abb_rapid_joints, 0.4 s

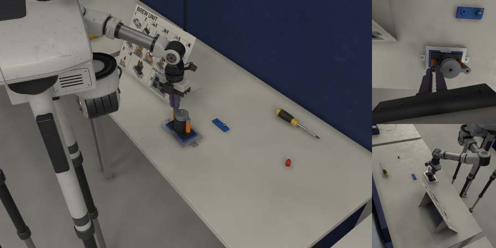R joints -99 104 99 135 86 74 -68, 523 185 115, -1 0 -100, 54 -84 -1, 10. Torso joints 672. Base. Camera 202 -870 988, 25 71 -66, 94 -33 0
MoveAbsJ [-98.9,104.2,98.8,135.2,85.9,74.3,-67.5], vmax, fine, tool0;
g_MoveTo 9.5;
Set_torso [672.5];
Set_base [0.0,0.0,0.0];

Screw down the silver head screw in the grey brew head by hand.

MoveAbsJ [-99.1,102.4,98.0,135.4,86.8,75.8,-15.7], vmax, fine, tool0;
g_MoveTo 0.0;
Set_torso [671.7];
Set_base [0.1,0.0,0.0];
